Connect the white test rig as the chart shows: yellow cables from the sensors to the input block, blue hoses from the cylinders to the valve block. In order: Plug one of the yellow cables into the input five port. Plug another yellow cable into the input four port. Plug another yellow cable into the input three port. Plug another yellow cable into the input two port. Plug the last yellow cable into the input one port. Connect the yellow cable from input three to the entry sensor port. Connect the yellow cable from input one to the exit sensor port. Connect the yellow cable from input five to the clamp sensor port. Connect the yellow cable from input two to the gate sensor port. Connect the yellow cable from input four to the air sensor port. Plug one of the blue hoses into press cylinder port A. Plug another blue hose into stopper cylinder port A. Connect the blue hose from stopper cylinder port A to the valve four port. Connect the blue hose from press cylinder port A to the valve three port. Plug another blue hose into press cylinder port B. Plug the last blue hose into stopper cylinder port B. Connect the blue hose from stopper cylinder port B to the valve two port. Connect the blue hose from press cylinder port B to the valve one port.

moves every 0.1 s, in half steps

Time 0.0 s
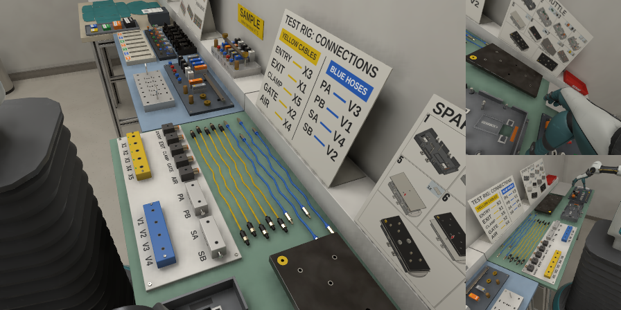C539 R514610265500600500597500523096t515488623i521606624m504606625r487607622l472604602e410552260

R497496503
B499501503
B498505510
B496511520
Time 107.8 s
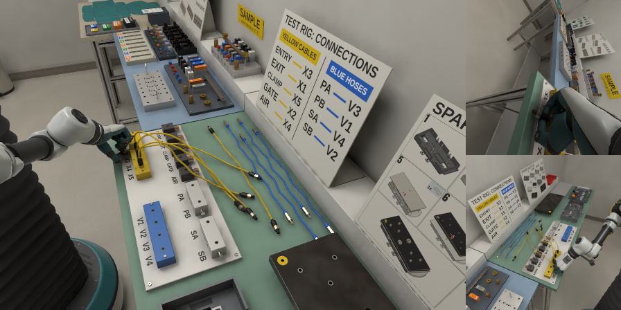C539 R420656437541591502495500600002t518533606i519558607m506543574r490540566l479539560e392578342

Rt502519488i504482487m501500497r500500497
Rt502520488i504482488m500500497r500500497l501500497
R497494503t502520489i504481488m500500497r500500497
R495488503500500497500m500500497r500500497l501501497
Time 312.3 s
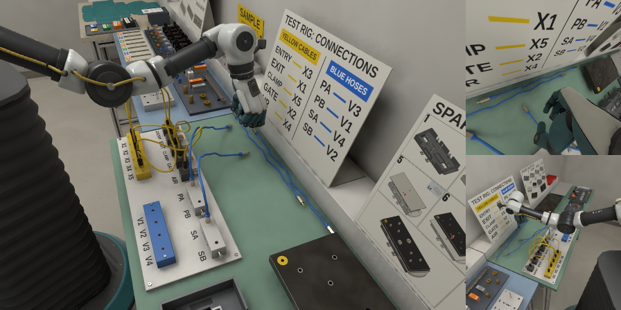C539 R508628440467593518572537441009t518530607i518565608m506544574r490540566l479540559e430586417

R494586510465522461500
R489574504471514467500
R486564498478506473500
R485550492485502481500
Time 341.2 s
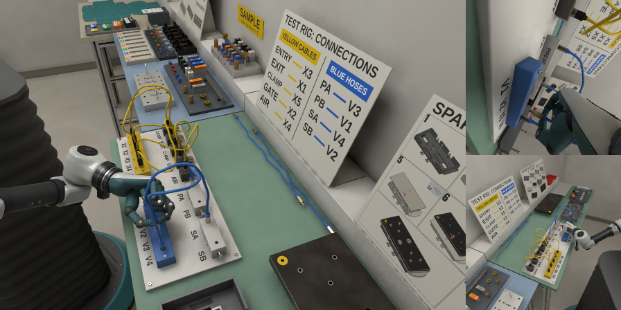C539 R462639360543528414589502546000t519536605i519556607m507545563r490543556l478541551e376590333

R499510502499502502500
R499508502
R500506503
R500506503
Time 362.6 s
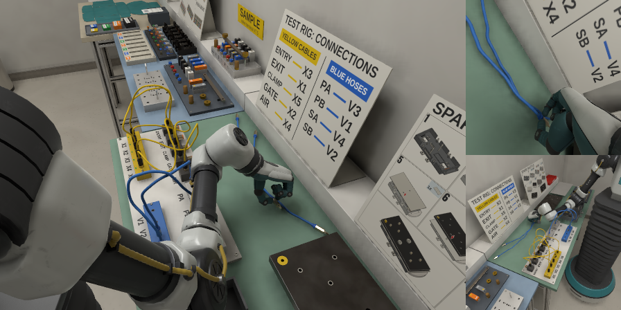C539 R528653390516594470587500548001t519534608i519556607m506544568r490540561l479540554e484612312

R498472499m500500497l500500498
R498480499t502523483m500500497r500501497l500501498
hold
Rm500501497l500501498
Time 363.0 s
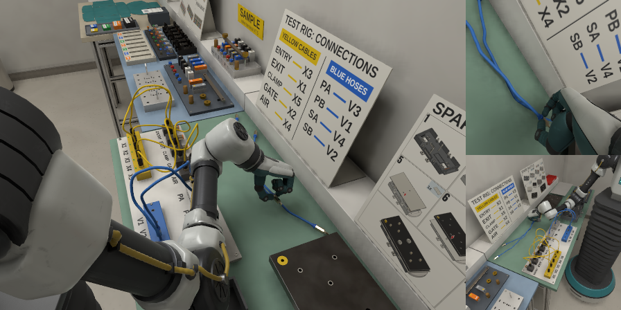C539 R528651390516594470587500548001t519534608i519556607m506544565r491541558l479541552e485612313

Rr499501499
hold
hold
R503486497501498511500r500501499
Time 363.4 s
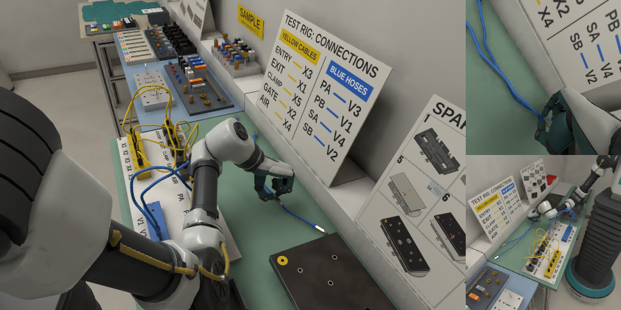C539 R528651390516594470587501548001t519534608i519556607m506545563r490542557l478542551e485612313

R502474494502494523500
R501458490499486534500
R495450488498480541500
R488442487494472543500
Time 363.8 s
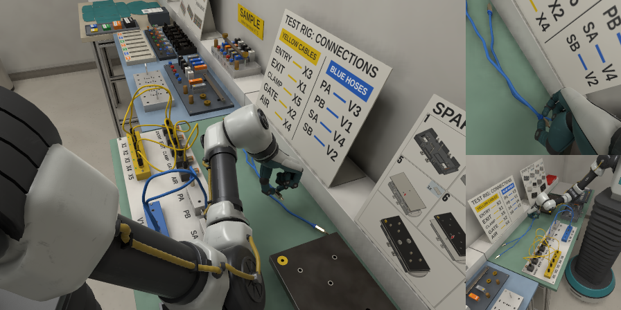C539 R527643388497596471580520557001t519534608i519556607m506545563r490542556l478542551e497607309

R481440486492468543500
R475438483487462542500
R473442482487460542500
R469444484487458545500
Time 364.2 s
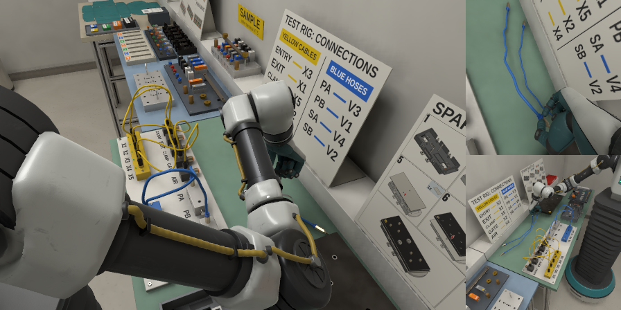C539 R522632384480590460555544571001t519534608i519556607m506545563r490542556l478542551e515594306

R465450485489462549500
R461456487494464556500
R457464492500466561500
R451476495506472566500
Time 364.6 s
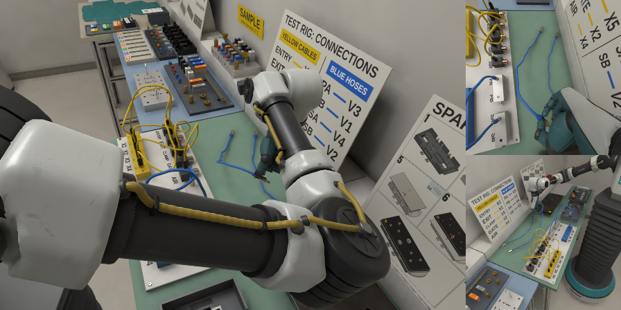C539 R514625381461577450517559579001t519534608i519555607m506545563r490542556l478542551e527579305

R446486498512476569500
R442496502516482570500t501524482i504482488
R439504505522486569500
R434514509527492569500
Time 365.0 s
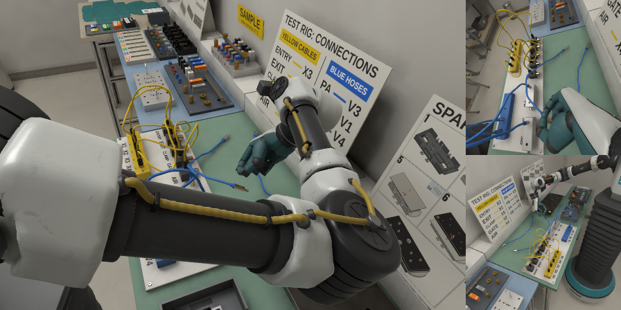C539 R502624382436559451481550585000t518541604i520550604m506545563r490542556l478542551e529576305

R431520509531496567500t502520486i503484490r500501500
R428526509536500566500t502518488
R438522507532504552500
R463514502519504530500t503519487i504483488
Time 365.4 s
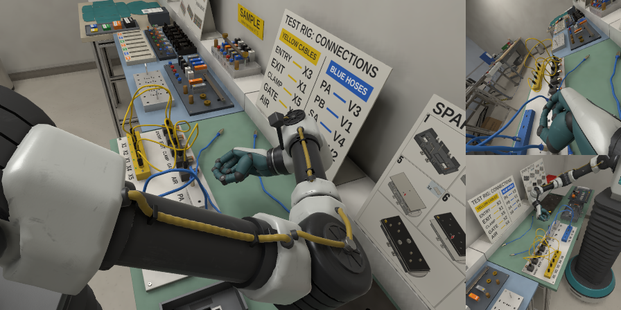C539 R489628384416539461467520592000t518541605i520550605m506545563r490543556l478542551e524585304

hold
Ri504483488
Rt503518488i504485489m500501499r500501498l500501499
R503504500505500491500t502513490i503489492m500501500r499500500l500500501
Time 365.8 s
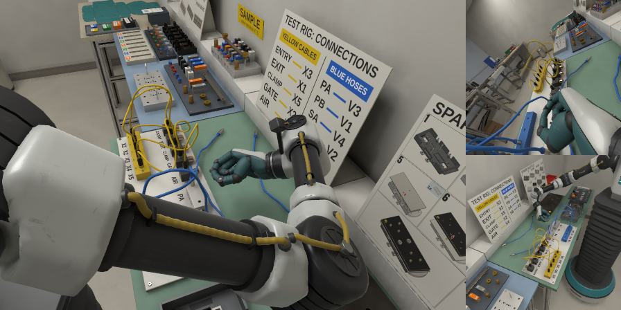C539 R489628384416538462467518593000t518541605i520550606m506545562r490544555l478542550e523586304

R508512499513498479500t500501498i500502498m500499505r500499502l500500503
R516522500521496467500t500489502i499514502m500499507r500496507l501497507
R520528502526494459500t499486501i498517503m500499506r500497509l501498505
R523534501530492454500m500500503l500499503
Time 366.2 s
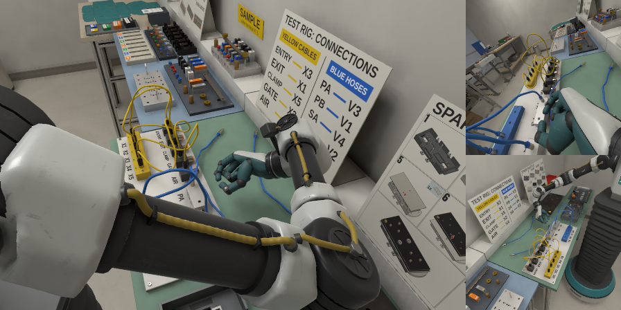C539 R493634384428561467467513594009t517530606i518564607m506544569r490540564l479540557e525584301

R521536500532492451500t500495500i499505501m500500505r500501503l500500502
R521536500530492454500m500500505r500501502
R520532499527494460500t500501501i500499500r500500501l500500502
R514526499523494467500
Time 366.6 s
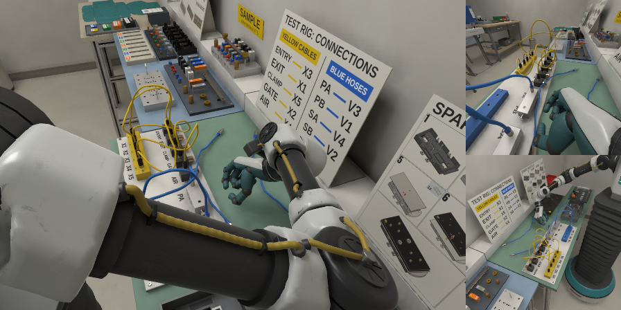C539 R498642385450584478465504594012t517528606i518566608m506544574r490540566l478540559e527582296

R511522499518496473500t500501500i500499500
R508516499514496481500t500501500i500499500l501499501
R506510500509498487500i500499500
R501504498507498492500i500499500
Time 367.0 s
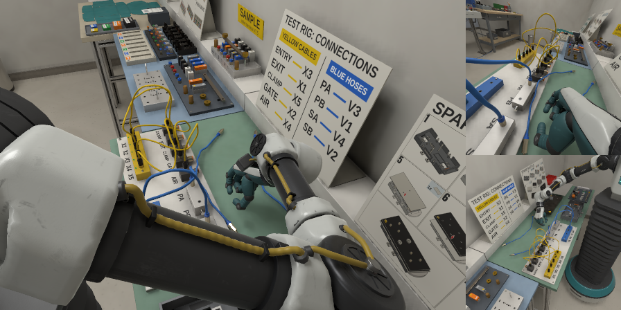C539 R501646385461591485463500593010t517529606i518565608m506544574r490540566l479539560e527581293

Rt500501500i500499500
hold
hold
R488510474498500499500
R478524452
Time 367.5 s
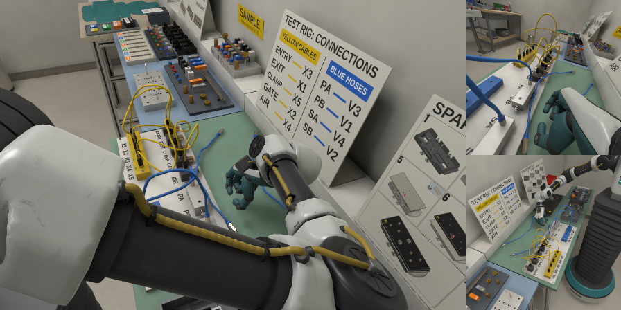C539 R500647384462591485463500593009t517530606i518564608m506544574r490540566l479539560e527581292

R465536448
R458538466
R459536483
R471530491
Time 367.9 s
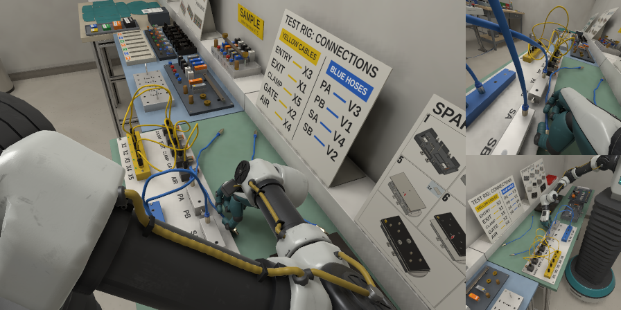C539 R493654376462591485463500593009t517530606i518564608m506544574r490540566l479539560e525584286

R486522498
R494514500
R503506503
R512500505
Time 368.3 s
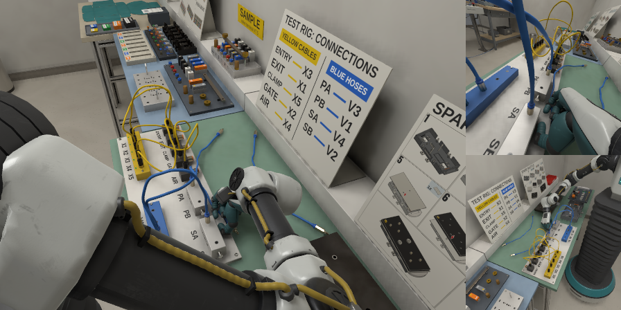C539 R492658376462591485463500593009t518530606i518564608m506544574r490540566l479539560e522588285

R520500507
R525500511
R526506512
R528512511
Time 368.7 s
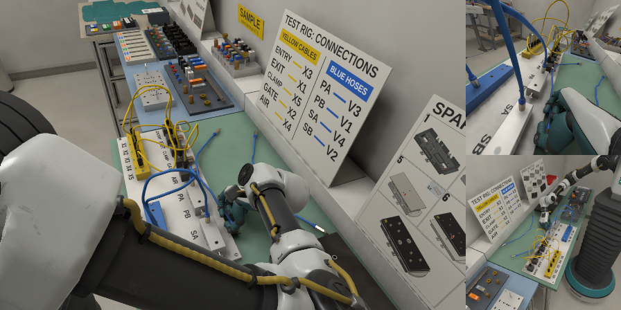C539 R496658378462591485463500593008t518530606i518564607m506544574r490540566l479539560e522588287

R529512512
R532506515
R540500519
R548500518
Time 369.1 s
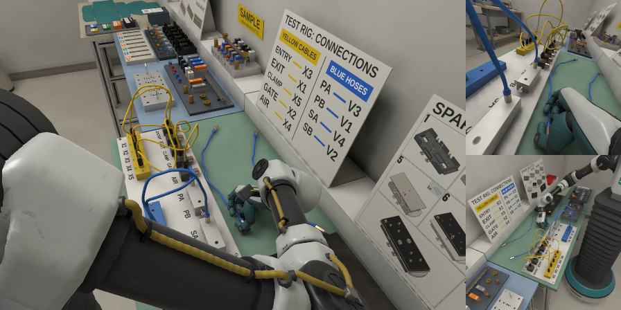C539 R503660380462591485463500593009t518530606i518564608m506544574r490540566l479539560e522589291

R552500519i499500500
R554500521
R549500519
R545500518
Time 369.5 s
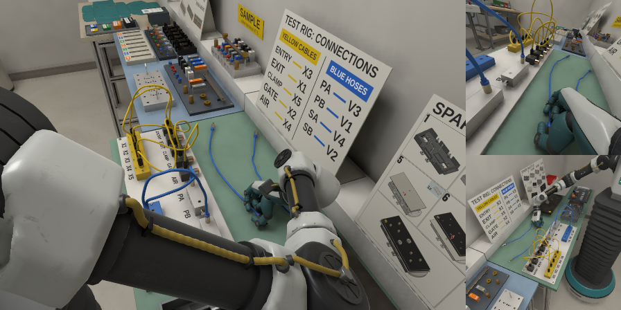C539 R513660384462591485463500593008t517530606i518564607m506544574r490540566l479539560e522589297

R533498513i499500501
R521498510
R506492502
R494486498
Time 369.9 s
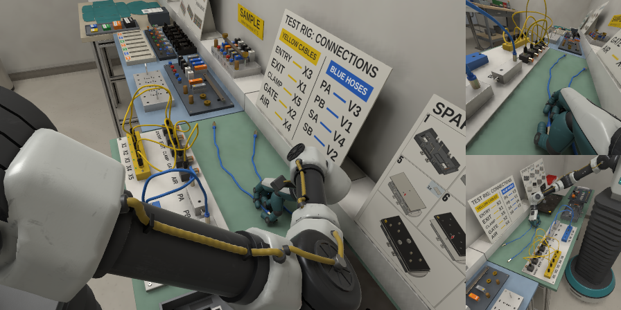C539 R518660386462591485463500593008t517530606i518564608m506544574r490540566l479539560e521589301

R493486496
hold
Ri500500499
R497496500
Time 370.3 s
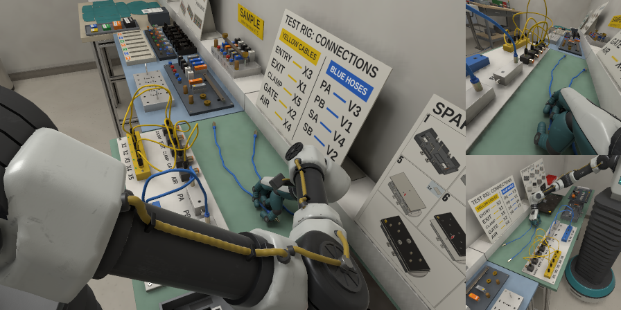C539 R517658386462591485463500593009t517530606i518564608m506544574r490540566l479539560e522588300

hold
hold
hold
hold
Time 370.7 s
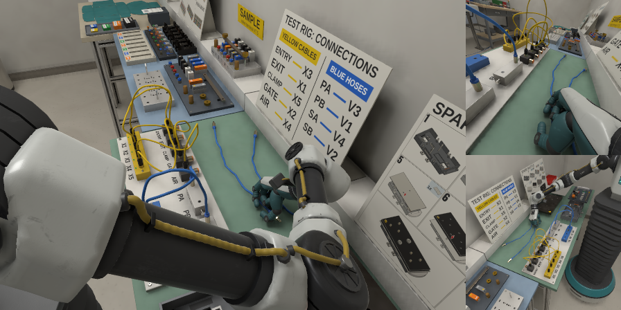C539 R517658386462591485463500593009t517530606i518564608m506544574r490540566l479539560e522588300

hold
hold
hold
hold
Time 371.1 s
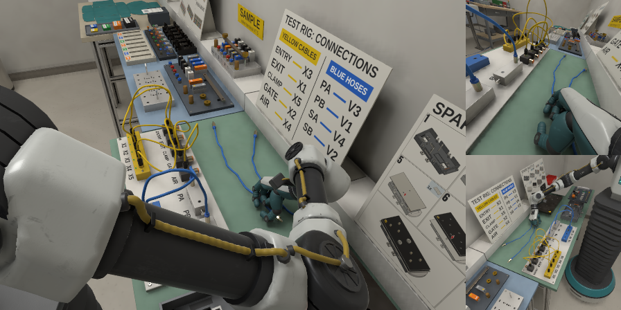C539 R517658386462591485463500593009t517530606i518564608m506544574r490540566l479539560e522588300

hold
hold
hold
hold
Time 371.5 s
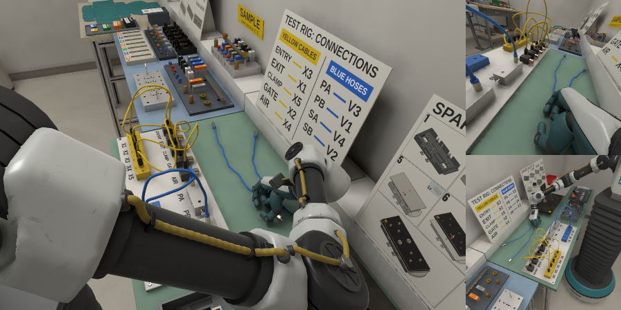C539 R517658386462591485463500593009t517530606i518564608m506544574r490540566l479539560e522588300

hold
R501482498488502492500
R504466498478506486500
R510450498469512475500
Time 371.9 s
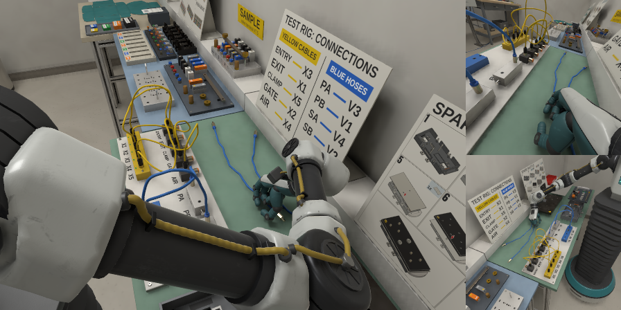C539 R518656385466592479465508593009t517530606i518564608m506544574r490540566l479539560e523587300

R511446496464518468500
R511446496465528461500
R511450496469536457500
R511460496474544454500
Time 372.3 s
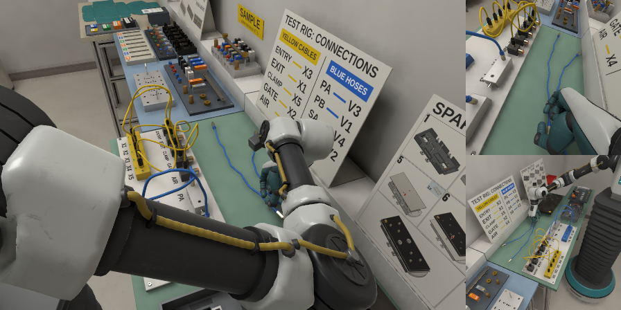C539 R521646384483591463486535593009t517530606i518564608m506544574r490540566l479539560e523586300

R508470497480550456500
R505484497487554460500
R503494497492558461500
R503504497498558463500
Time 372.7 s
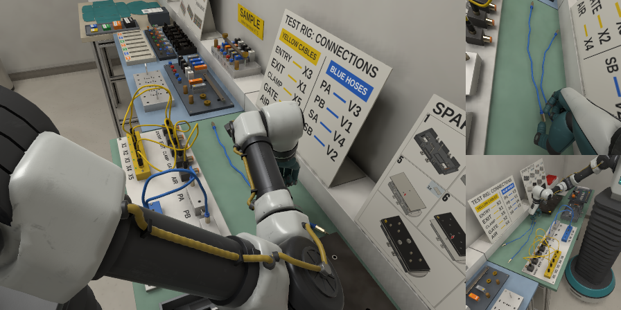C539 R524642383493590458529542586009t517530606i518564608m506544574r490540566l479539560e516594302

R501510498502560464500
R500514500506558463500
R499516502509556463500
R497512503512550462500
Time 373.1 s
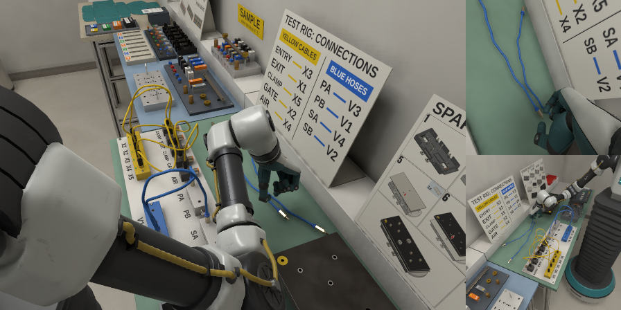C539 R525645384499593463569527567009t517530606i518564608m506544574r490540566l479539560e501606306

R499510504513542464500
R496512499512530468500
R492516493508522473500
R491516486504514480500
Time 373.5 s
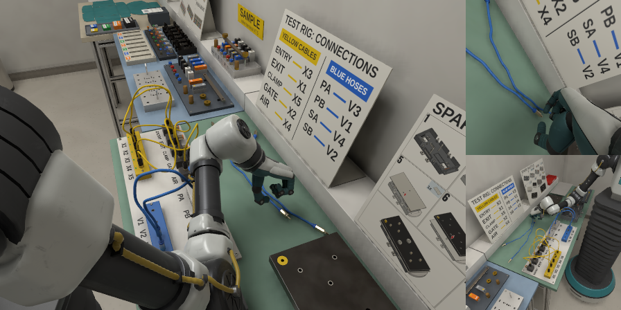C539 R525647384511594469586506550009t517530606i518564608m506544574r490540566l479539560e489612307

R491512489503510487500
R495506493501504493500
R497502497
hold
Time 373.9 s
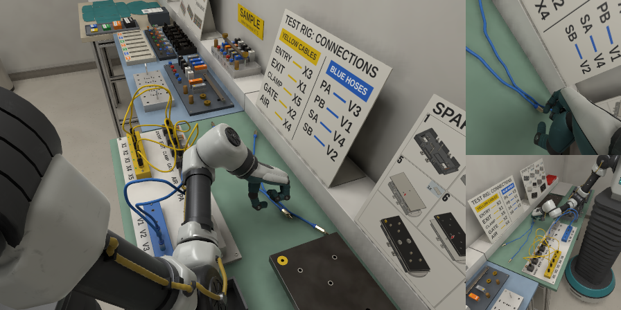C539 R524649382516594470589500546009t517530606i518564608m506544574r490540566l479539560e485614306

hold
hold
hold
R514504505503492497500
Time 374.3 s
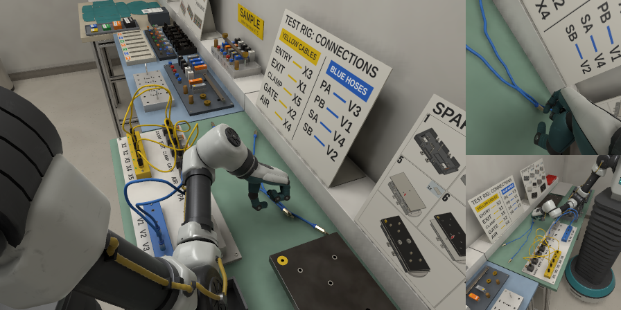C539 R524650382516594469589500546009t517530606i518564608m506544574r490540566l479539560e485614306

R532510509504484493500
R542514510504480490500
R535516509502480491500
R524520505502486494500
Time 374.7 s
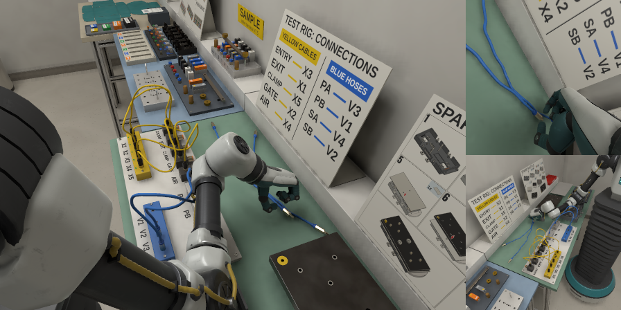C539 R531652385524593474582495556009t517530606i518564608m506544574r490540566l479539560e489613303

R513526503
R506526502
R502520501
R500510503
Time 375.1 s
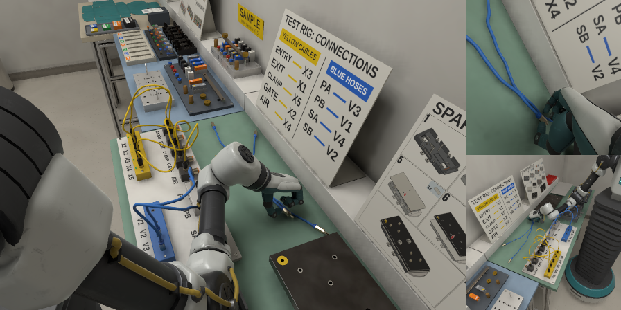C539 R534658385526593475581494559009t517530606i518564608m506544574r490540566l479539560e489613303

R503502503
R506498505
R506496505
R506496505
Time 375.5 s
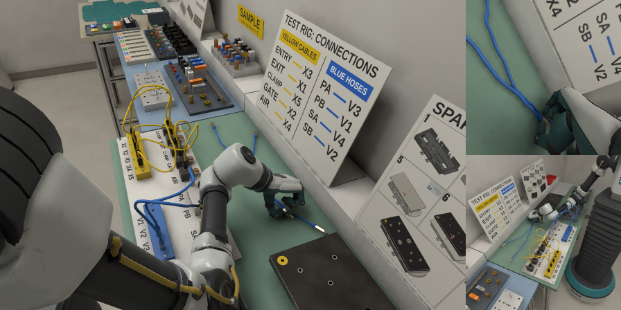C539 R535658386526593475581494558009t517530606i518564608m506544574r490540566l479539560e489612304

R505498504
R502504501
R496508499
R494506498
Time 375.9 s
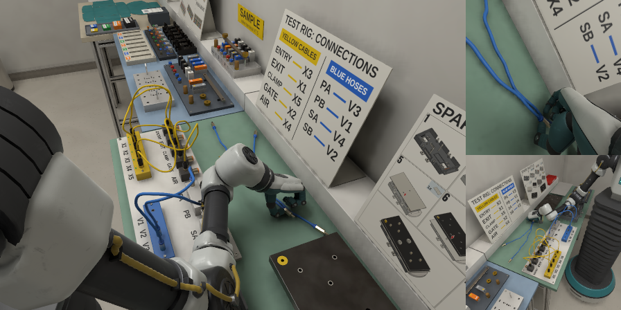C539 R536659387526593475581493559009t517530606i518564608m506544574r490540566l479539560e489612305

hold
hold
hold
Rt500504500i500495500
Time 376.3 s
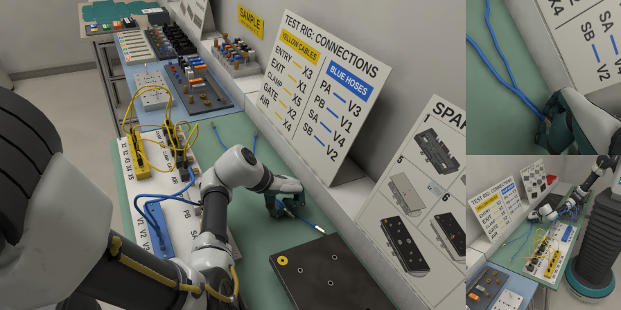C539 R535660386526593475581493558008t517531606i518564608m506544574r490540566l479539560e489612304

hold
Ri500495500
Rt501498500i501495500
Ri501495500
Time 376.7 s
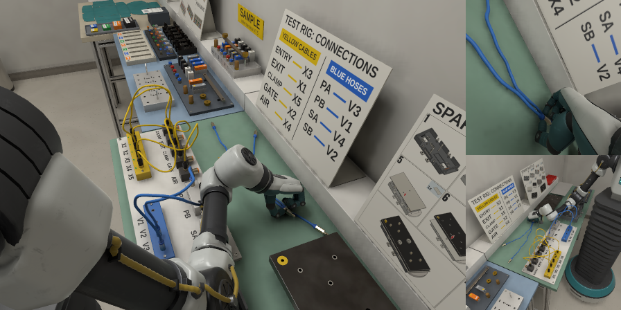C539 R535660386526593475581493559004t517533606i518560608m506544574r490540566l479539560e489612304

Ri501494499
Ri501494499
Ri501494499
Rt500504499i501496498
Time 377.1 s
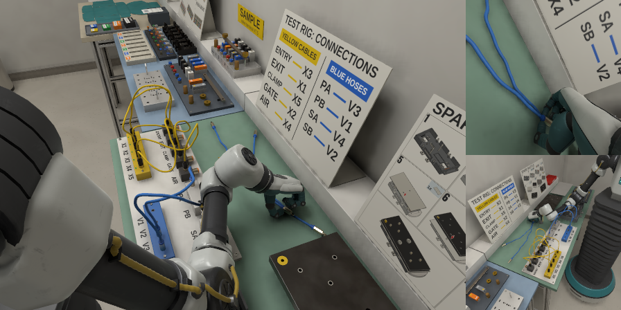C539 R535660386526593475581493558003t518531606i519555608m506544574r490540566l479539560e489612304

Rt501513495i502490493m500500497r500500497l500501498
Rt502521489i504483487l501500497
Rt503522487i505480485m500500497r500500497l501500497
R499494502t502516491i503485490m500500497r500500497l501500497
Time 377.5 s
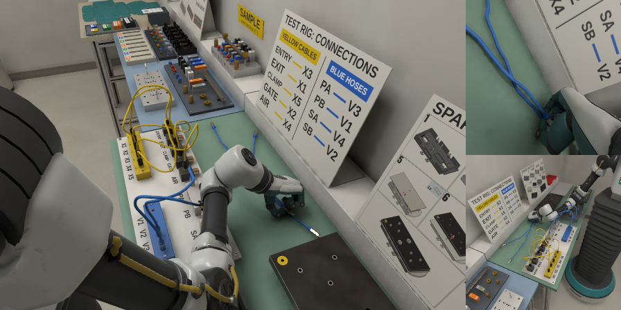C539 R535660386526593475581494558000t518536605i519552606m507544571r490540563l479539557e489613304

R499488502t502514493i503487492m500500497r500500497
R500480500t502515492i503486491m500500497r500500497l500500498
R498470499t502516491i503485490m500500497r500500497l500500498
R498466499t502515492i503487491m500500497l500500498
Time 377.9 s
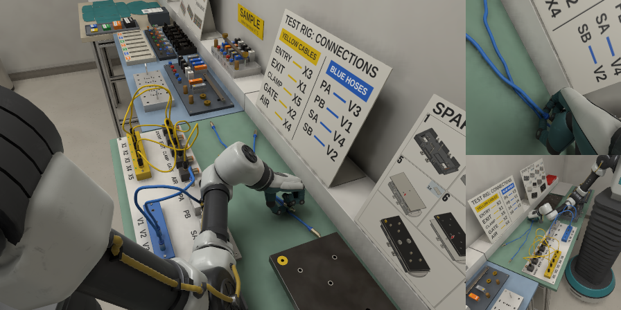C539 R535657386526593475581494559000t518537606i519551608m507544567r490540560l479539554e490612304

R497462500t501511494i502490493m500500497r500501497l500501498
R500466500i502489493m500500497l500501498
R498474499m500501498
R498486499r500501499l500501499
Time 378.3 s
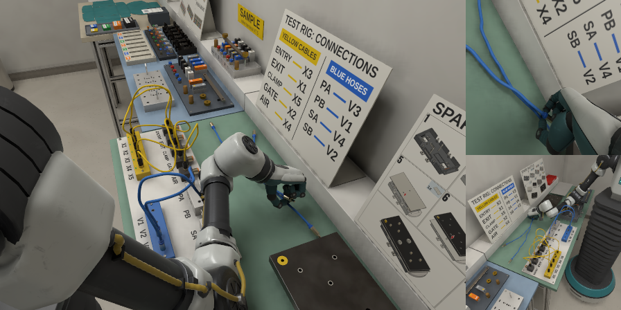C539 R535651386526593475581493559000t518537607i520551608m507545563r490540557l478540552e492611304

Rt501512494
Rr500502499l500501499
hold
Ri502489492
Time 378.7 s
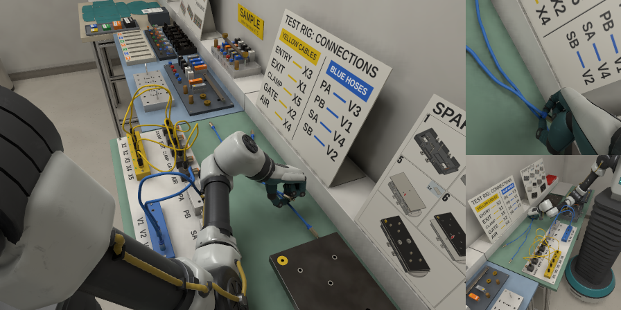C539 R535651386526593475581493559000t518537607i520551609m507545563r490542556l478542551e492611304

R497496500t501512493r499501500
hold
hold
hold
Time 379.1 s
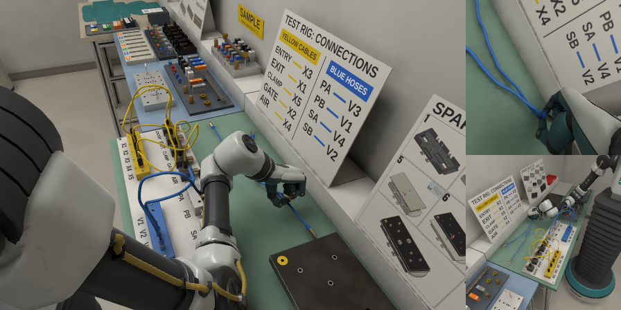C539 R535651386526593475581493559000t518537607i519551609m507545563r490543556l478542551e492611304

hold
R497508500
R499520502501500498500
R499528502
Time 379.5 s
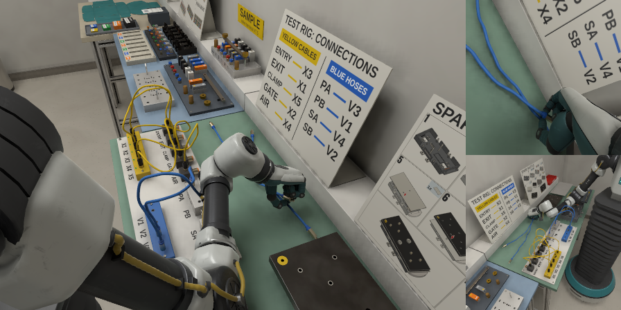C539 R535653386526593475581493558000t518537607i519551609m507545563r490543556l478542551e491612304

R497528500
R498524499
R498518499
hold
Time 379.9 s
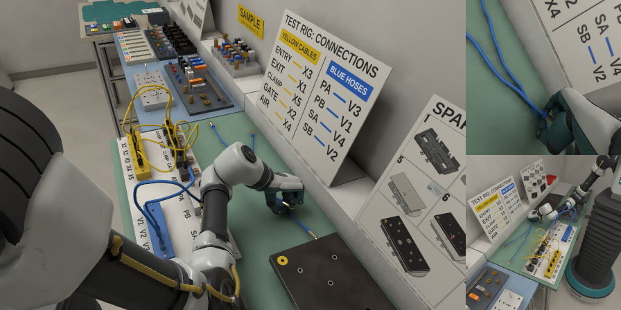C539 R535658387526593475581493558000t518537607i519551609m507545563r490543556l478542551e489612304

hold
hold
hold
Rt501510494i502491493m500500501r500500501l500500501
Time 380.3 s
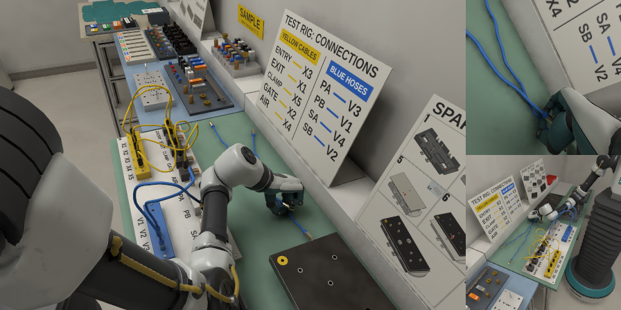C539 R535659387526593475581493558000t518537607i519551609m507545563r490543556l478542551e489612304

R498498499t500503497i500500497m500498504r500499502l501499503
Rt500495499i499510499m500499506r500499505l501498507
Rt500493501i499512500m499499509r500498508l501498505
Rt500492502i499511501
